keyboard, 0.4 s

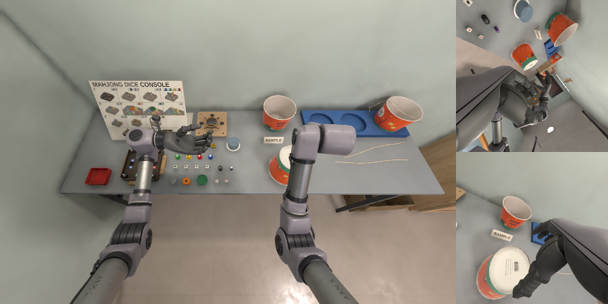R 280 551 326, 0 100 0, 32 0 95, 96, tips 15 -16 121, 26 110 122, 5 111 122, -17 111 119, -40 102 103. L -81 467 326, 80 -60 0, -60 -80 1, 38, tips 15 -21 124, 23 -74 126, 5 -73 125, -13 -74 122, -34 -74 109. Base. Head 0 62. Camera 1596, 0 88 47, 100 0 0

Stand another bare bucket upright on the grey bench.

R> f28 s1 thumb 0 -13 -9 index 1 13 -11 middle 0 12 -10 ring -1 10 -8 little -2 12 -11 L> x1
